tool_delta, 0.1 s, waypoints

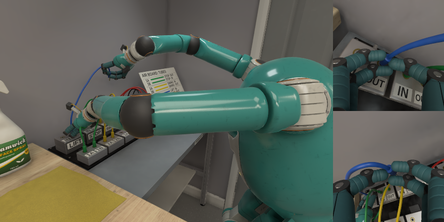R -253 128 831, -74 54 41, 64 36 68, 1, tips 0 -9 129, 12 12 132, -12 6 130. L -377 333 700, -71 58 41, 23 -35 91, 0, tips 0 9 129, 12 -11 132, -12 0 127. Base. Camera 1262, 1 33 94, 100 -3 0

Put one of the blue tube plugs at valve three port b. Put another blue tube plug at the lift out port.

R500500500500500500499t500512489i500481485m500505504 L499499502499498504504t500504500i500496500m500496500 B500500500
